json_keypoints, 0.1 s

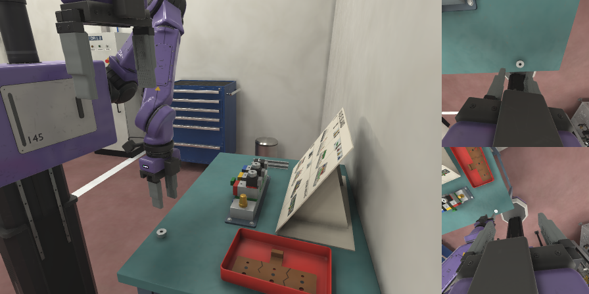R 478 -105 425, 0 0 -100, 0 -100 0, 94. L 366 84 112, 0 1 -100, -5 -100 -1, 42. Base. Camera 773 -366 468, -44 82 -35, 88 47 -2
{"right": {"points": [477.9, -105.2, 544.6, 478.0, -48.3, 424.5, 477.9, -162.3, 424.6]}, "left": {"points": [365.7, 82.5, 232.1, 364.0, 52.4, 111.8, 367.3, 114.8, 112.4]}, "base": [0.0, 0.0, 0.000]}

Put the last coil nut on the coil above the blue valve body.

{"right": {"points": [478.1, -105.2, 544.4, 478.3, -48.2, 424.4, 478.1, -162.2, 424.4]}, "left": {"points": [358.0, 69.8, 198.0, 363.9, 38.8, 78.1, 352.5, 100.2, 77.9]}, "base": [0.2, -0.1, 0.000]}
